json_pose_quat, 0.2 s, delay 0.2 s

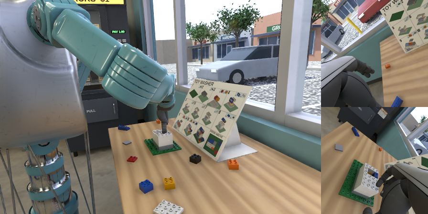R 374 -261 110, 1 0 -100, 68 73 0, 33, tips 16 14 111, 15 81 112, 6 43 74. L 396 103 242, 0 0 -100, -100 0 0, 96, tips 15 12 123, 21 -106 124, 4 -106 125. Base. Camera -122 -809 385, 64 73 -24, 74 -67 -7
{"right": {"position": [0.374, -0.261, 0.110], "rotation": [0.004, 0.368, 0.930, -0.001], "gripper": 0.033, "thumb": [0.016, 0.014, 0.111], "index": [0.015, 0.081, 0.112], "middle": [0.006, 0.043, 0.074]}, "left": {"position": [0.396, 0.103, 0.242], "rotation": [0.000, 0.707, -0.707, 0.000], "gripper": 0.096, "thumb": [0.015, 0.012, 0.123], "index": [0.021, -0.106, 0.124], "middle": [0.004, -0.106, 0.125]}, "base": [0.000, 0.000, 0.000]}

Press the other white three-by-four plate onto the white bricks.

{"right": {"position": [0.327, -0.310, 0.103], "rotation": [0.002, 0.519, 0.855, 0.001], "gripper": 0.035, "thumb": [0.015, 0.013, 0.111]}, "left": {"position": [0.396, 0.104, 0.243]}}
